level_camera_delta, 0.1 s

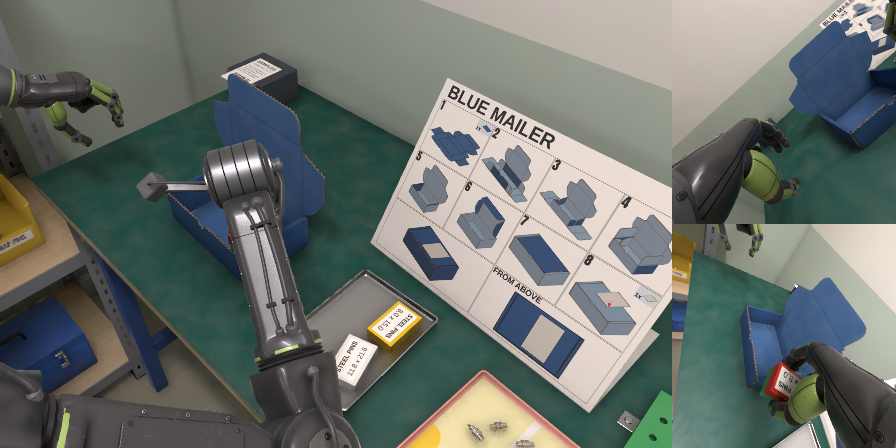R -129 572 587, -1 100 3, -8 -3 100, 41, tips 15 19 124, 23 75 125, 6 75 125, -10 43 56, -22 42 51. L -407 554 827, 31 93 20, -79 37 -49, 46, tips 15 -16 124, 24 -77 125, 6 -77 125, -10 -40 66, -21 -39 59. Base. Camera 1506, 0 69 73, 100 0 0

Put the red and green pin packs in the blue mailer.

R478501527500518500485t501514497i499493499m501494499r500500500l500500500 L500500500500500500499t501499501i500500499m500500500r500500500l500499500 B500500500
